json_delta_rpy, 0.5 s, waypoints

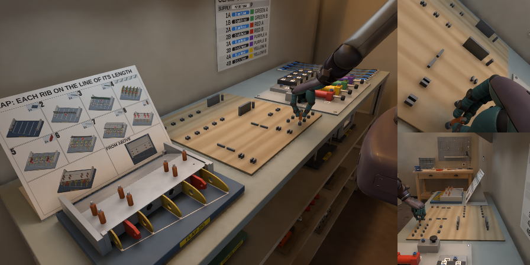R 420 -269 57, -1 0 -100, 100 1 -1, 4, tips 15 36 124, 23 55 125, 7 54 125, -10 41 59, -22 41 54. Base. Camera 76 590 444, 63 -62 -46, -72 -69 -7

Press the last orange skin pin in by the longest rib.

{"arm": {"position": {"x": -0.5, "y": 0.9, "z": 36.9}, "grip": 0.00, "thumb": {"thumb_x": -0.1, "thumb_y": 5.7, "thumb_z": -1.7}, "index": {"index_x": -0.6, "index_y": -2.7, "index_z": -0.9}, "middle": {"middle_x": -0.3, "middle_y": -3.5, "middle_z": -1.6}, "ring": {"ring_x": 0.0, "ring_y": 0.1, "ring_z": -0.2}, "little": {"little_x": 0.4, "little_y": 0.0, "little_z": 0.6}}, "base": {"forward": 0.0, "left": 0.1, "turn_left": 0.0}}
